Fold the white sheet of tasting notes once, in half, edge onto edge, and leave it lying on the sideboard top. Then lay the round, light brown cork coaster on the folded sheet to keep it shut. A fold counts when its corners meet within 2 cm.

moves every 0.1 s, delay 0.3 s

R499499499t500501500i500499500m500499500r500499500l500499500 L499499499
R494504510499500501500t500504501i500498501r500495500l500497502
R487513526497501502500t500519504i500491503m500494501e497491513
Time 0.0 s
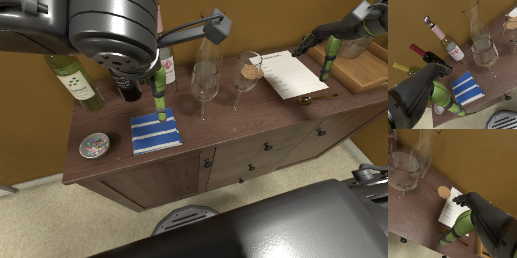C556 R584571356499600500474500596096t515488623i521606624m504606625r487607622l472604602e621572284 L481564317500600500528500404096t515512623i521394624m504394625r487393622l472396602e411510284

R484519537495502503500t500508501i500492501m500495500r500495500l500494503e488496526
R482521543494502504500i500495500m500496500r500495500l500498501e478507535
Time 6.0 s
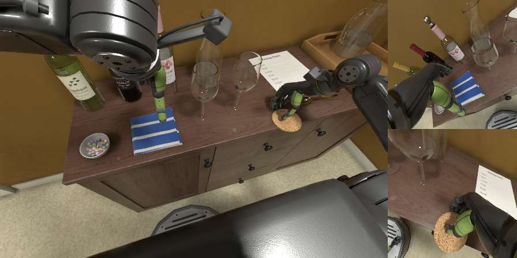C556 R577611345479595475475520595042t515518625i521575625m504575625r488576621l472578610e621584268 L481564317500600500528500404096t515512623i521394624m504394625r487393622l472396602e411510285

R500500497
R501499495500500501500
R501494497r499500500
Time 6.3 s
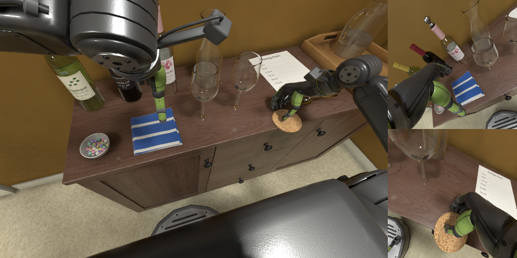C556 R577611345480595475475520595042t515518625i521575625m504575625r488576622l472578610e621583268 L481564317500600500528500404096t515512623i521394624m504394625r487393622l472396602e411510285

R500489500501500500500t500494500i500505500m500506500r499506500l500505500
R500482507509502499500
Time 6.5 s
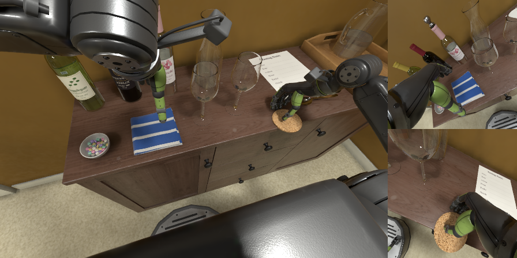C556 R577611344480595475475520595042t515518625i521575625m504575625r488576622l472578610e621584267 L481564317500600500528500404096t515512623i521394624m504394625r487393622l472396602e411510284

R502479514516503498500i500505500l500505500
R507483523514502497500t500491500i500509500m500509500r501508499l501507500
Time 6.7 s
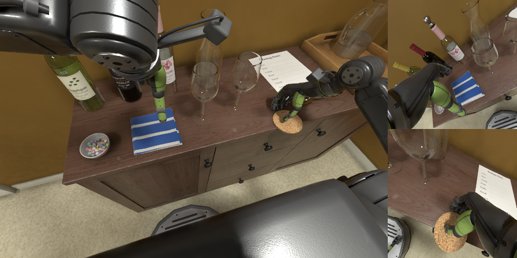C556 R577610344479594475475519595042t515518625i521575625m504575625r488576622l472578610e621584267 L481564317500600500528500404096t515512623i521394624m504394625r487393622l472396602e411510285

R512489532509500495500t500495500i500505500m500505500r501504500l500505500
R516494540506498494500t500487500i500513500m500513500r500513500l501508498
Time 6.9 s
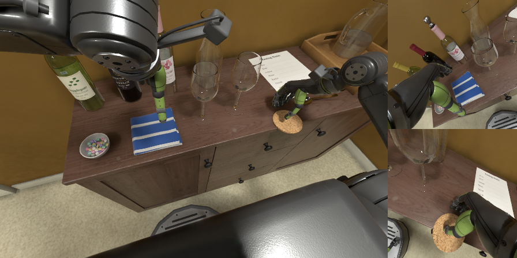C556 R577605347479597484477511597051t515514625i521579625m504580625r487581622l472582610e620585266 L481564317500600500528500404096t515512623i521394624m504394625r487393622l472396602e411510284

R517497543503497494500t500495500i500505500m500504500r500505500l500504499
R518498542502497494500t500486500i500514500m500514500r500515500l500510496
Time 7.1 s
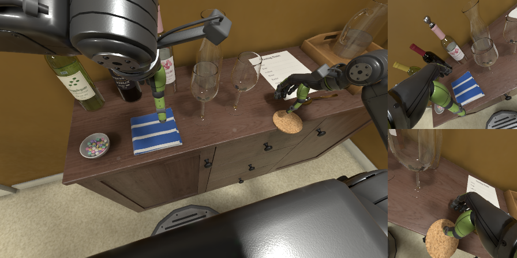C556 R580602353482598493478503597060t515510625i521584625m504584626r487585622l472587610e621583270 L481564317500600500528500404096t515512623i521394624m504394625r487393622l472396602e411510285

R518497539503498494500t500492500i500506501m500504500r500503500l499506498
R518497538503498494500t500487498i500512499m500513500r500513499l499512494
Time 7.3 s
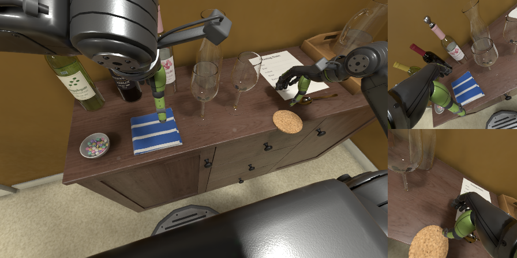C556 R584602362487599496476501597072t515504625i521590626m504590626r488591622l473589609e622576276 L481564317500600500528500404096t515512623i521394624m504394625r487393622l472396602e411510285

R517498539503498494500r500508499
R517498542503498495500
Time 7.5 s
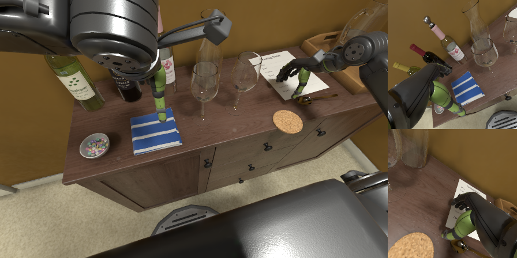C556 R588602371492600496474501596085t515497625i521597626m504596626r488597622l473595607e622571281 L481564317500600500528500404096t515512623i521394624m504394625r487393622l472396602e411510284

R518499544502498497500m500503499
R519499544502498499500
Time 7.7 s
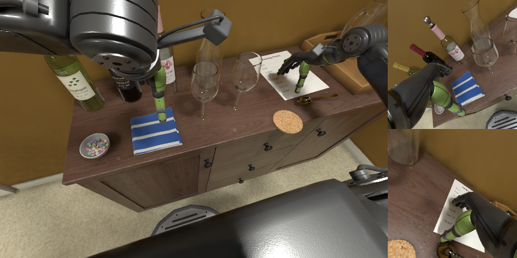C556 R591601377495600497473501596091t515493625i521600626m504599626r488599622l472598606e621570285 L481564317500600500528500404096t515512623i521394624m504394625r487393622l472396602e411510284

R518499542502497500500
R514499534
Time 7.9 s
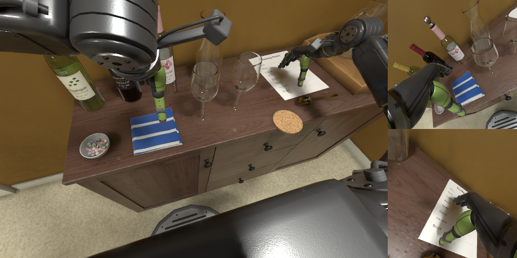C556 R596601388499600499471501596096t515488623i521604625m504606626r487606621l472603603e613573297 L481564317500600500528500404096t515512623i521394624m504394625r487393622l472396602e411510284

R506498518501499499500
hold
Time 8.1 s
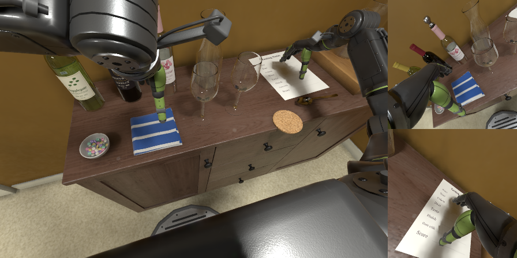C556 R600602395499600499470500595096t515488623i521604625m504606625r487607621l472603603e609573301 L481564317500600500528500404096t515512623i521394624m504394625r487393622l472396602e411510284

hold
hold
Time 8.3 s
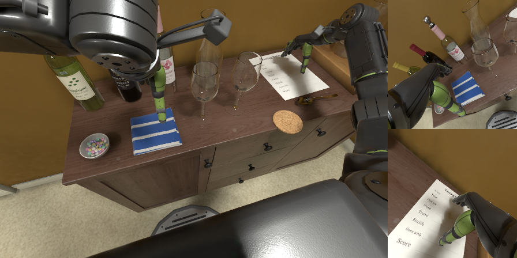C557 R603602404498600500468500595096t515487623i521604625m504607625r487607621l472603603e602570310 L481564317500600500528500404096t515512623i521394624m504394625r487393622l472396602e411510284

hold
hold
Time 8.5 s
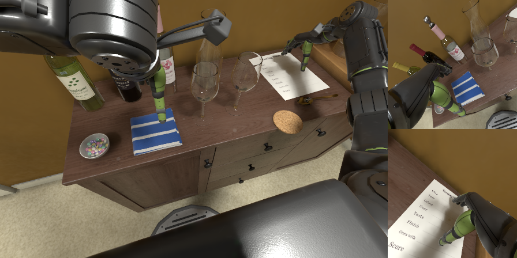C557 R603602405499600500467500595096t515487623i521604625m504607625r487607621l472603603e602570311 L481564317500600500528500404096t515512623i521394624m504394625r487393622l472396602e411510284

hold
hold
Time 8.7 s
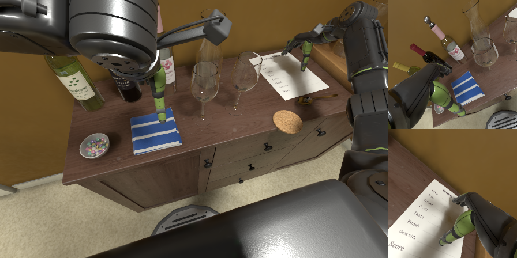C556 R603602405499600500467499595096t515487623i521604625m504607625r487607621l472603603e602570311 L481564317500600500528500404096t515512623i521394624m504394625r487393622l472396602e411510284

hold
hold
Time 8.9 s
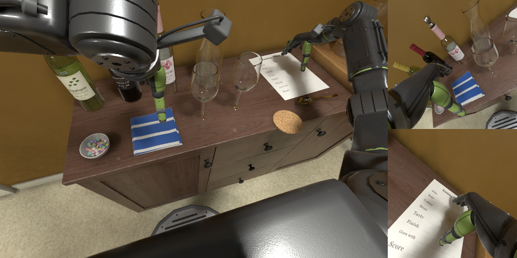C557 R603602405499600500467499595096t515487623i521604625m504607625r487607621l472603603e602570311 L481564317500600500528500404096t515512623i521394624m504394625r487393622l472396602e411510284

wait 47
R498509498501500499500
R497520497
R498521497501500500500
R498516498
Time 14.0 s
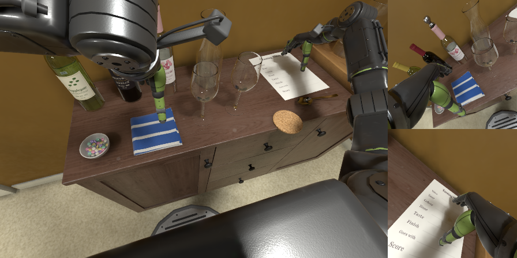C557 R603602405499600500468499595096t515487623i521604625m504607625r487607621l472603603e602570311 L481564317500600500528500404096t515512623i521394624m504394625r487393622l472396602e411510284

R498511499501499500500
R499508499
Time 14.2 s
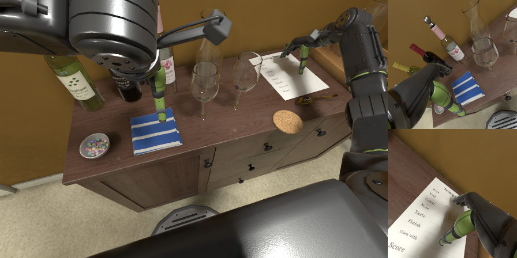C556 R603608404500600501468499595096t515487623i521604625m504607625r487607621l472603603e602574309 L481564317500600500528500404096t515512623i521394624m504394625r487393622l472396602e411510284

R499504499
hold
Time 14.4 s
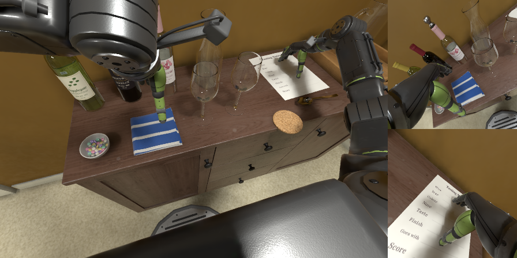C557 R603610404500600501468499595096t515487623i521604625m504607625r487607621l472603603e602574308 L481564317500600500528500404096t515512623i521394624m504394625r487393622l472396602e411510284

hold
hold
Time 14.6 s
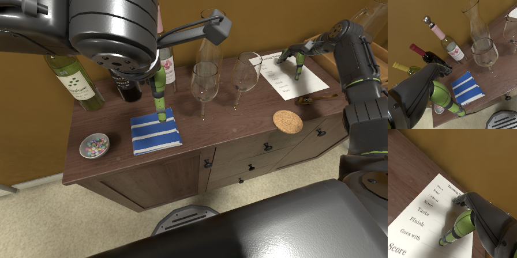C557 R603613404500600502467498594096t515487623i521604625m504607625r487607621l472603603e602575308 L481564317500600500528500404096t515512623i521394624m504394625r487393622l472396602e411510284

R500499499
R500500499
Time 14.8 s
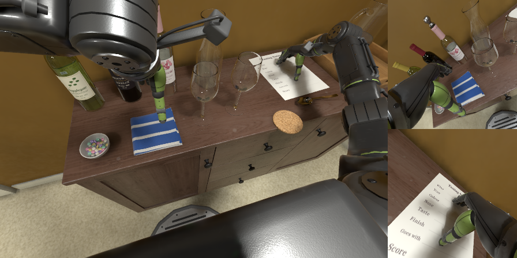C557 R603613404500600502467498594096t515487623i521604625m504607625r487607621l472603603e602576308 L481564317500600500528500404096t515512623i521394624m504394625r487393622l472396602e411510284

R499501499
R499502498
R499502498
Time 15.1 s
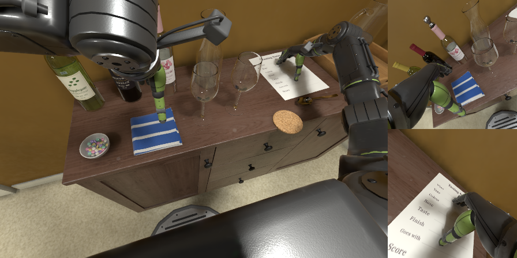C556 R603614404500600502467498594096t515487623i521604625m504607625r487607621l472603603e602576308 L481564317500600500528500404096t515512623i521394624m504394625r487393622l472396602e411510284

Rt501501500
R499503499
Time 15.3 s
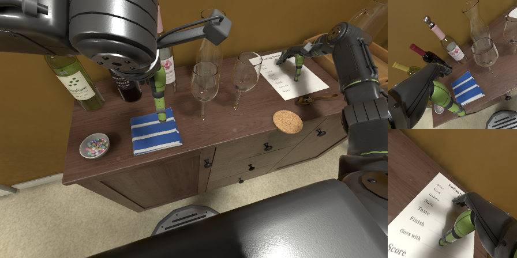C556 R603614405500600502467498594096t514487623i521604625m504607625r487607621l472603603e602576308 L481564317500600500528500404096t515512623i521394624m504394625r487393622l472396602e411510284

hold
hold
Rt502502501m500499501
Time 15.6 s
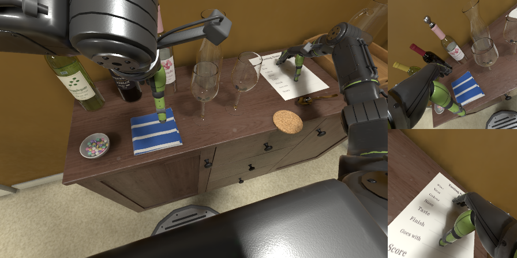C556 R603614405500600502467498594096t514487623i521604625m504607625r487607621l472603603e602576308 L481564317500600500528500404096t515512623i521394624m504394625r487393622l472396602e411510284

hold
Rt502503501
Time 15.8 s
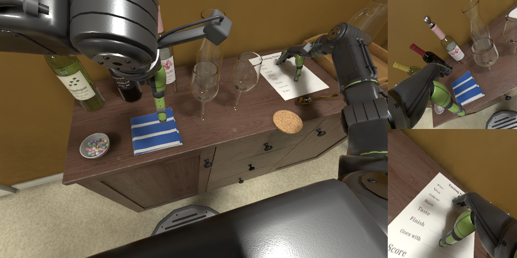C556 R603614405500600503467498594096t514487622i521604625m504606625r487607621l472603603e602576308 L481564317500600500528500404096t515512623i521394624m504394625r487393622l472396602e411510285

hold
Rt502507502i500499500m500496500r500497500l500499500
hold
Rt501508502i500497500m500494500r500495500l500498501
Rt500509502i500502499m500499500r500495500l500499501
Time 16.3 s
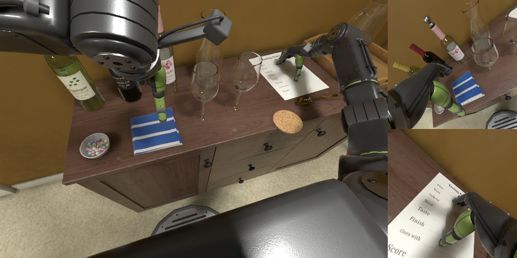C556 R603614405500600503467497594096t515487622i521604625m504606625r487606621l472603603e602576308 L481564317500600500528500404096t515512623i521394624m504394625r487393622l472396602e411510285

Rt500515503i500499500m500498500
Rt500521503i500496501m500497501r500497500l500499500
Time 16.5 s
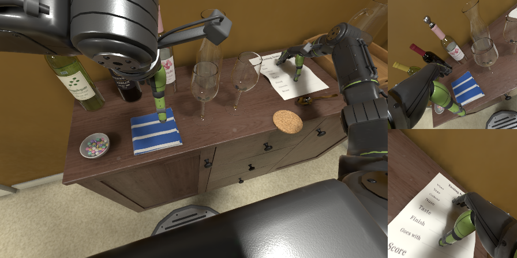C556 R603614405500600503467498594096t515487623i521601626m504605625r488604621l472600604e602576309 L481564317500600500528500404096t515512623i521394624m504394625r487393622l472396602e411510285

Rt501522503i500494502m500496501
Rt501519502
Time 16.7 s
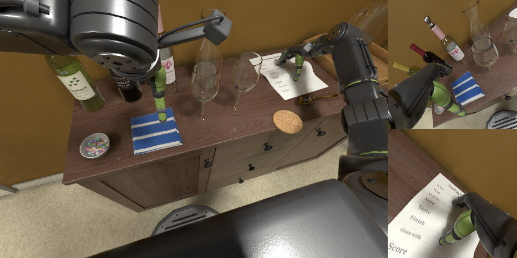C556 R603614405500600502467498594096t515490623i521599626m504602625r488601621l473599605e602576309 L481564317500600500528500404096t515512623i521394624m504394625r487393622l472396602e411510285

Rt501516501i500498500m500498500r500499500
Ri500498500m500498500l500500501
